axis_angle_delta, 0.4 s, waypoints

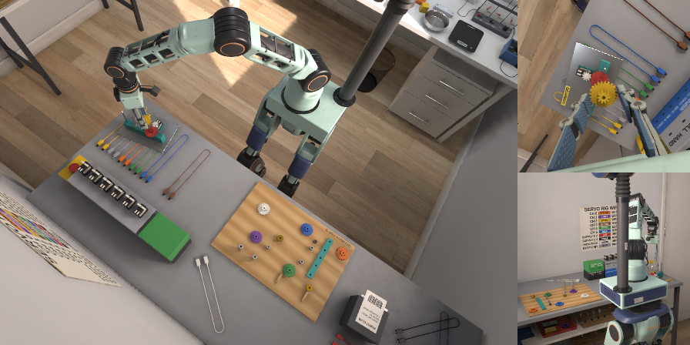R 432 -434 168, 0 1 -100, 68 73 0, 50. Base. Camera 781 187 1173, -39 -14 -91, -56 82 11

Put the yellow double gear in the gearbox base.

position: -0.5 -3.6 -1.0; rotation: -0.17 -0.05 -0.98 4.3; gripper: 4.3
base: 0.0 0.0 0.0
